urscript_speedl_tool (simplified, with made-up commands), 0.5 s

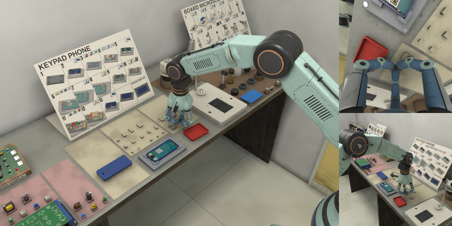R 39 837 985, 2 100 5, -68 -3 73, 9, tips 0 -13 133, 11 6 134, -11 6 132. Camera 866, 0 63 78, 100 0 0

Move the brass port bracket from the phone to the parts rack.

speedl(in_tool([-0.062, 0.037, 0.025, -0.01, -0.01, 0.00]), a=5)
rq_move(255)
set_thumb([0.000, 0.000, 0.000])
set_index([0.000, 0.000, 0.000])
set_middle([0.000, 0.000, 0.000])
